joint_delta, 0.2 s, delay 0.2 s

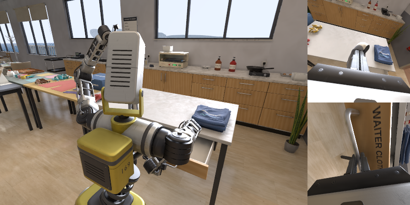R joints 77 -4 -144 118 -164 101 61, 337 -45 720, 82 0 -57, 57 -1 82, 12. L joints 130 48 -59 93 -104 104 39, 438 269 1381, 88 0 -47, 0 -100 0, 2. Torso joints 349. Base. Camera -377 -366 1448, 81 45 -37, 49 -87 1

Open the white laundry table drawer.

R481491496518501534511497 L501499500501500501501498 B500500500
